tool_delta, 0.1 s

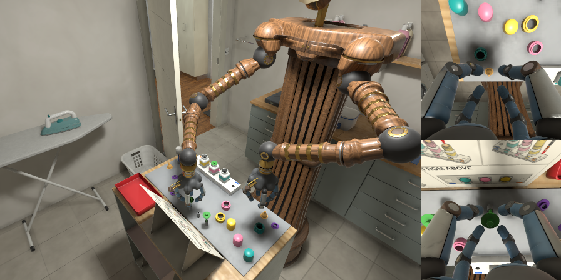R -88 967 843, 0 100 0, 6 0 100, 49, tips 0 -34 179, 34 0 179, 0 34 179, -35 0 179. L 250 864 761, 0 100 0, -100 0 5, 50, tips 0 35 179, 35 0 179, 0 -35 179, -35 0 179. Base. Camera 1058, 1 57 82, 100 -2 0

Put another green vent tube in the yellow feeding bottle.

R500500500500500500499t500502500i499500500m500499500r501500500 L500500500500500500501t500500500i500500500m500500500r500500500 B500500500
